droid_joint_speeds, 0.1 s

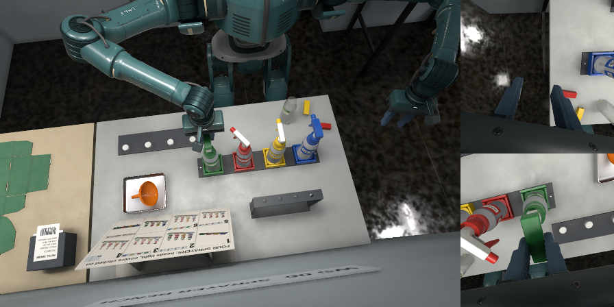R joints 117 49 -119 116 -77 76 60, 404 -208 248, -1 0 -100, 1 -100 0, 21. L joints 106 76 -103 109 -88 83 18, 434 374 254, 14 -4 -99, -26 -97 0, 40. Torso joints 440. Base. Camera 749 -167 1021, -34 3 -94, 13 99 -1

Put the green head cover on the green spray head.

[-0.02, 0.00, -0.02, 0.00, -0.03, -0.03, 0.10, 1.00, 0.00, 0.00, 0.00, 0.00, 0.00, 0.00, 0.00, 0.63, 0.000, 0.000, 0.000, 0.00]
